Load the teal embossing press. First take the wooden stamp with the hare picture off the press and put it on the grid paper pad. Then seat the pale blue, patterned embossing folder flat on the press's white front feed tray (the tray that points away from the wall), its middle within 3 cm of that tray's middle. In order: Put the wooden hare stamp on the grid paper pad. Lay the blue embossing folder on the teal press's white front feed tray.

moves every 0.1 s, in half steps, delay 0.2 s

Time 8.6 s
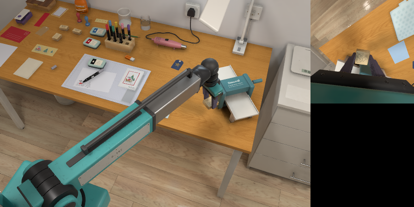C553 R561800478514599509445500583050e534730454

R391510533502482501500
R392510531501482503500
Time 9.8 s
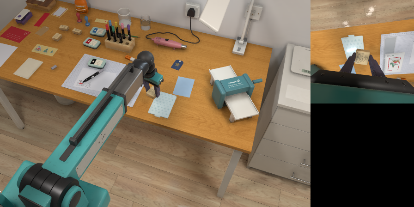C553 R491807499509599513416500553050e476736467

R393510534500482500500
R394512532501482503500
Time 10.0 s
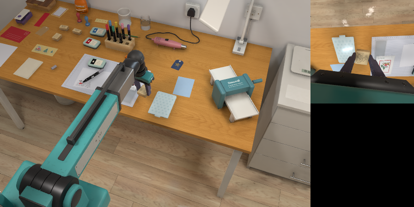C553 R480808503508599514412501548050e466737470

R398524530501482503500
R409538527501484503500
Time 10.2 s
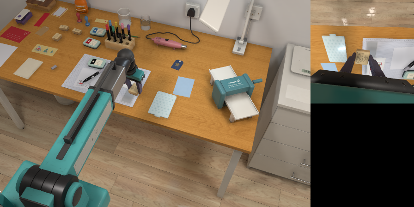C553 R468810506507599514409501542050e457738472

R436552518500490500500
R465560511500494500500
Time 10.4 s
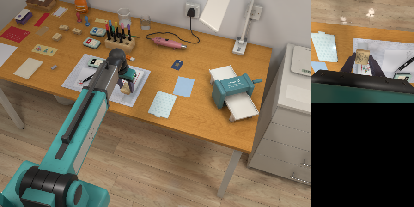C553 R458814510506599515407500536050e449742475

R486554503
R494538501502498501527
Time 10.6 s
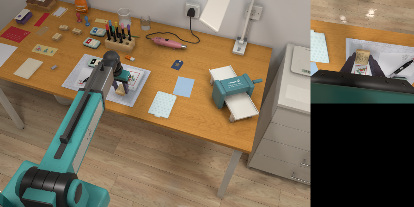C553 R454820511506599515406501534050e446747476

R498518499
hold
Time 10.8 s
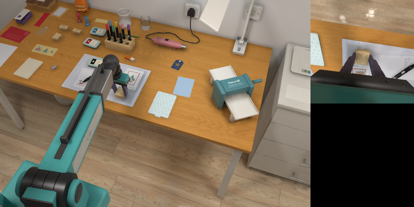C553 R453825511506599515406500533050e445751476

hold
hold
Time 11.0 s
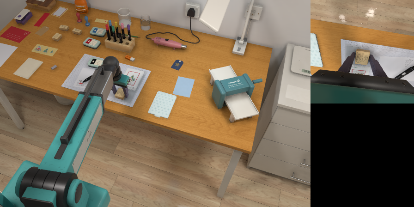C553 R453825511505599515406500533077e445752476

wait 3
R499474497500500500508
R501448491500500500521
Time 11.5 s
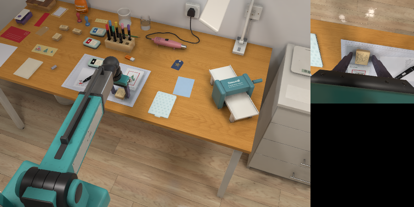C553 R453825511505599515406500533077e446752476

R515430481
R533432471499500502528
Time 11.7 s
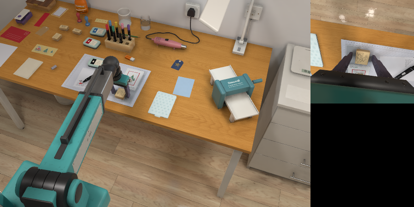C553 R453822510505599515406500533077e445747475

R558456461
R580486456498500499534
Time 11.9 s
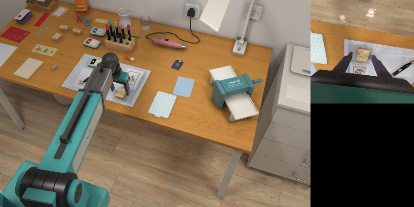C553 R455814508505599516406500533077e448740472

R591502454
R591506454498500499530
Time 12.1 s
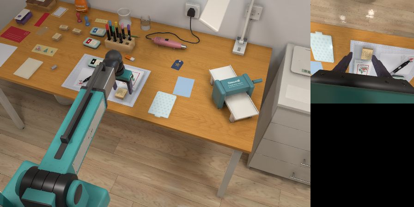C553 R462810503505599515406499533078e455739468

R591506454
R591504454497500501506
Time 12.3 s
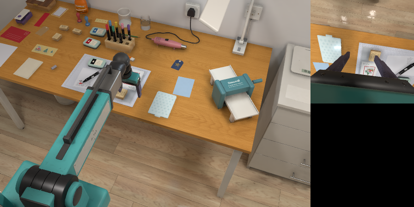C553 R472811498505599515406500533117e463739463

R591504454
R588506454498502499504
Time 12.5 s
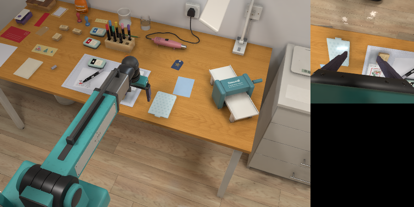C553 R482812493505599514406500533123e472740459

R578516460
R566528467
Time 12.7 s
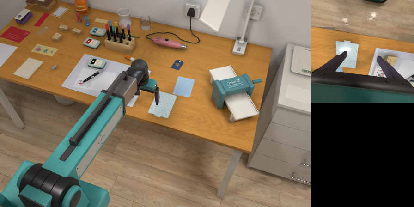C553 R492812488504599514406499533127e480740455

R545538479
R522540488
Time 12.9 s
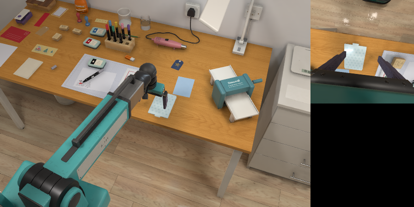C553 R500814484504599514406500533127e486742452

R508524495
hold
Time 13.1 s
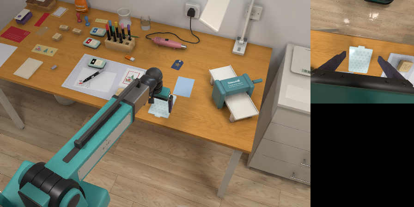C553 R504818482504599513406500533127e488746451

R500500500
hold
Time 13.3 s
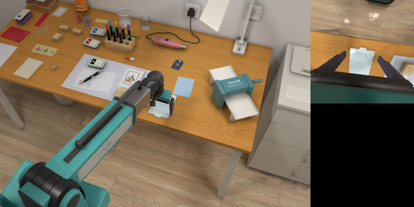C553 R504821482505599513406500534127e489747451

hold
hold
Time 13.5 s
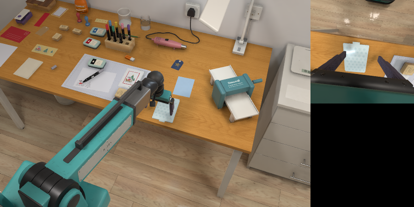C553 R504821481505599513406500534127e488747451

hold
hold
